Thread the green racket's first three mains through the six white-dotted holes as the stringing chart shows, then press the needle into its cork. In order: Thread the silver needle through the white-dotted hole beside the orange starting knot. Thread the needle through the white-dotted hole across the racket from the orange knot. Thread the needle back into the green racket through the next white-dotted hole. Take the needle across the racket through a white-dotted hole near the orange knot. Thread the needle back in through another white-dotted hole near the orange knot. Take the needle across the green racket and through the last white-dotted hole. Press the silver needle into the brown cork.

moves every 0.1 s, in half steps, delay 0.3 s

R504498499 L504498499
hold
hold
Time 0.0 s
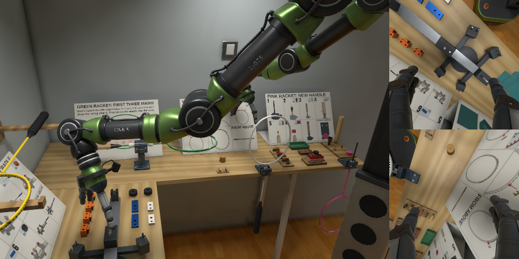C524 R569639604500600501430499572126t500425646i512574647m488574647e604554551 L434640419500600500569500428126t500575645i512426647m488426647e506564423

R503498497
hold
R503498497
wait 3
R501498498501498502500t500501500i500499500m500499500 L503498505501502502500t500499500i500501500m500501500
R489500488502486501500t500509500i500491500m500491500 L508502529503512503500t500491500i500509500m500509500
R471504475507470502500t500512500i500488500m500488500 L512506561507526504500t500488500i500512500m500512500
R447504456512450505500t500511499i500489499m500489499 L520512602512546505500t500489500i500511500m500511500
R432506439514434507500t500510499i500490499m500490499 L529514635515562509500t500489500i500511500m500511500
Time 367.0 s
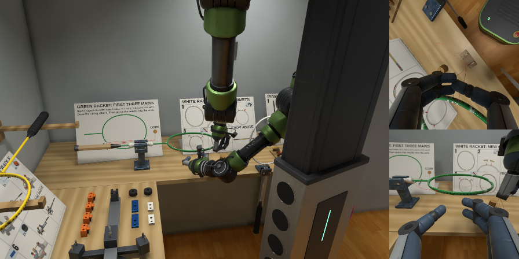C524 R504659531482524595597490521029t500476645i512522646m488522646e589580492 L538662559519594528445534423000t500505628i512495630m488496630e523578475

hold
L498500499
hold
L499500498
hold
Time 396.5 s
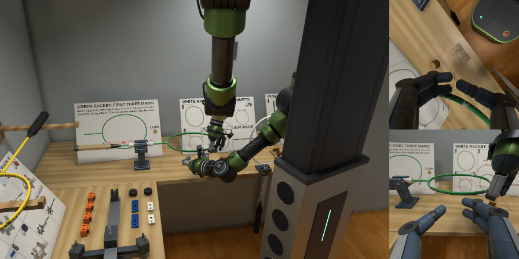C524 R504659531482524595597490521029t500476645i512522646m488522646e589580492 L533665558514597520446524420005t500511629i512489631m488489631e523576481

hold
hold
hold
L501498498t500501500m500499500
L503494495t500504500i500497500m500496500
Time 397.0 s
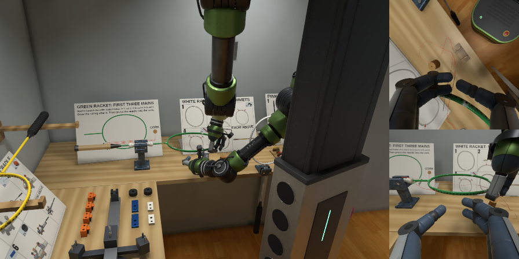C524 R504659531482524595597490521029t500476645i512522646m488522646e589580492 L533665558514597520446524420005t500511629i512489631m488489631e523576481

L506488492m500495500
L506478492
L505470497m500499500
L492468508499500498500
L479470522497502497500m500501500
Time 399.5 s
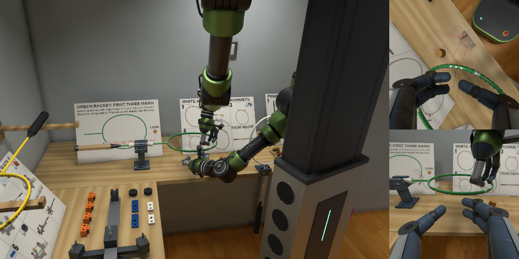C524 R504659531482524595597490521029t500476645i512522646m488522646e589580492 L524660567519597516446524419012t500515629i512486631m488486631e520570492

hold
hold
hold
hold
hold
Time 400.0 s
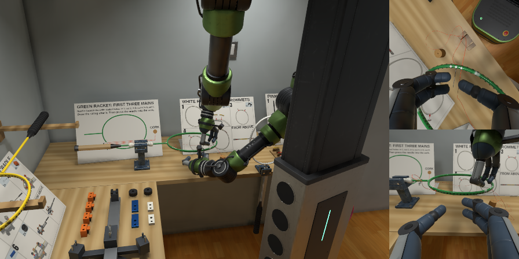C524 R504659531482524595597490521029t500476645i512522646m488522646e589580492 L524660567519597516446524419012t500515629i512486631m488486631e520570492

hold
hold
hold
hold
hold
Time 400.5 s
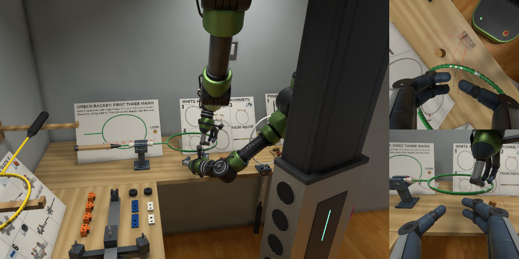C524 R504659531482524595597490521029t500476645i512522646m488522646e589580492 L524660567519597516446524419012t500515629i512486631m488486631e520570492

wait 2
L502500499
L502506501498502499500
L502510501497502497500
L502512501497502495500
L502510501
L502510499
L504508499
L504506499
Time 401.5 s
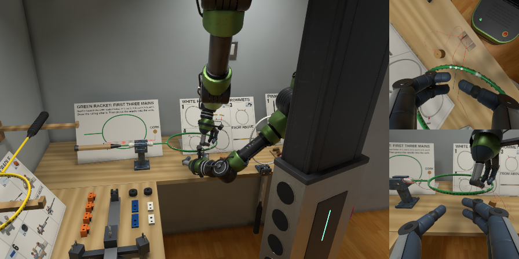C524 R504659531482524595597490521029t500476645i512522646m488522646e589580492 L524661568521597515446524419012t500515629i512486631m488486631e520569494

hold
hold
hold
hold
hold
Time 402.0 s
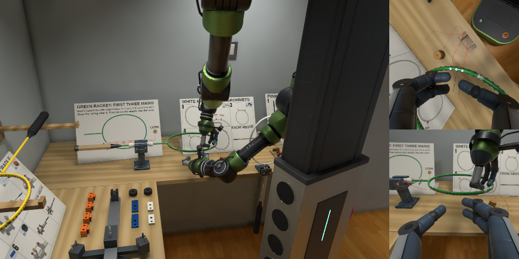C524 R504659531482524595597490521029t500476645i512522646m488522646e589580492 L525663568522597514446524419012t500515629i512486631m488486631e520568496

hold
hold
hold
hold
hold
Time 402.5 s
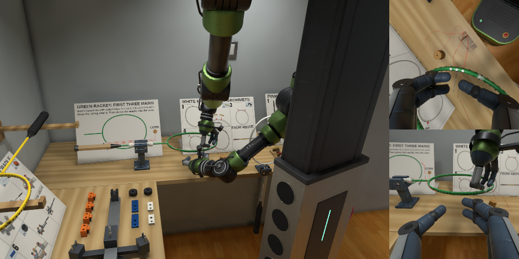C524 R504659531482524595597490521029t500476645i512522646m488522646e589580492 L525663568522597514446524419012t500515629i512486631m488486631e520568496

hold
hold
hold
hold
hold
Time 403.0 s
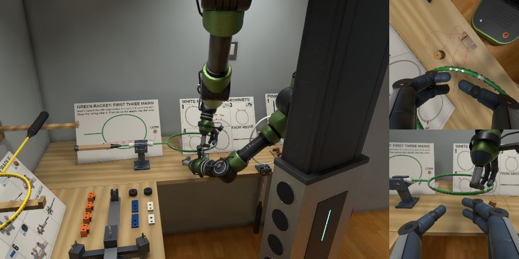C524 R504659531482524595597490521029t500476645i512522646m488522646e589580492 L525663568522597514446524419012t500515629i512486631m488486631e520568496

hold
hold
hold
hold
hold
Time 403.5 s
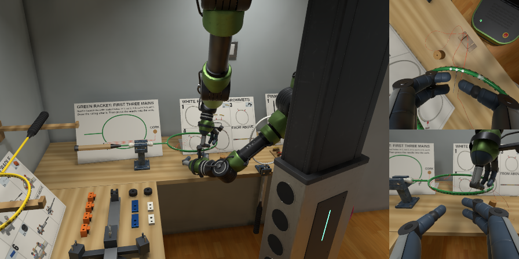C524 R504659531482524595597490521029t500476645i512522646m488522646e589580492 L525663568522597514446524419012t500515629i512486631m488486631e520568496

hold
hold
hold
hold
hold
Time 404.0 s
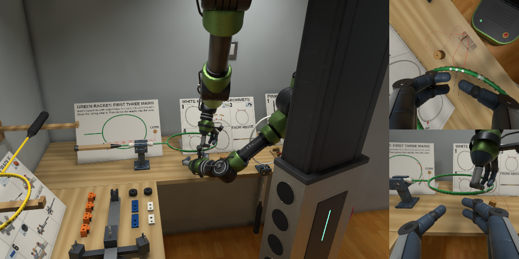C524 R504659531482524595597490521029t500476645i512522646m488522646e589580492 L525663568522597514446524419012t500515629i512486631m488486631e520568496

hold
hold
hold
hold
hold
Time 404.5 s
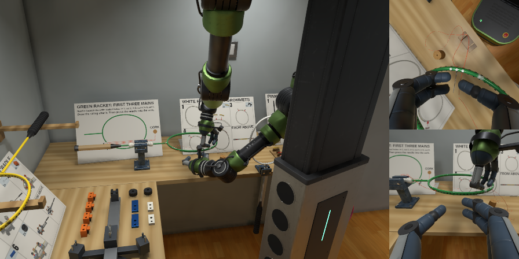C524 R504659531482524595597490521029t500476645i512522646m488522646e589580492 L525663568522597514446524419012t500515629i512486631m488486631e520568496

hold
hold
hold
hold
hold
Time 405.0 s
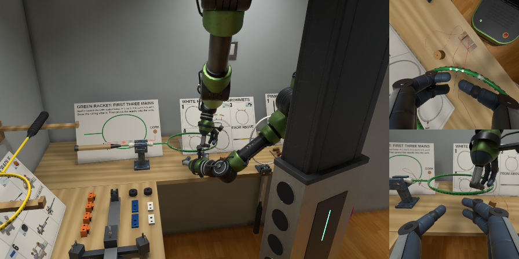C524 R504659531482524595597490521029t500476645i512522646m488522646e589580492 L525663568522597514446524419012t500515629i512486631m488486631e520568496

hold
hold
hold
hold
hold
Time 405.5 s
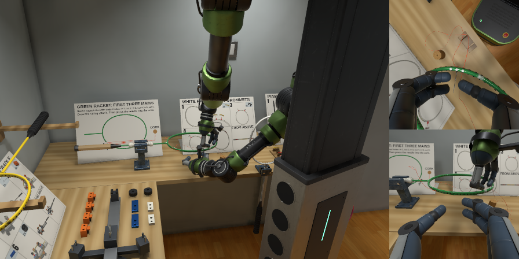C524 R504659531482524595597490521029t500476645i512522646m488522646e589580492 L525663568522597514446524419012t500515629i512486631m488486631e520568496

hold
hold
hold
hold
hold
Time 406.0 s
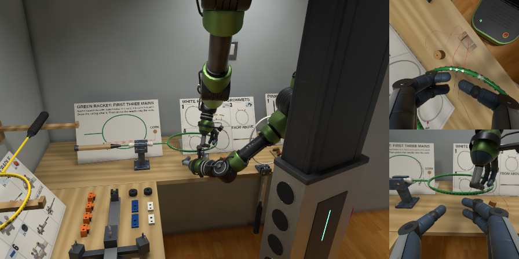C524 R504659531482524595597490521029t500476645i512522646m488522646e589580492 L525663568522597514446524419012t500515629i512486631m488486631e520568496

hold
hold
hold
hold
hold
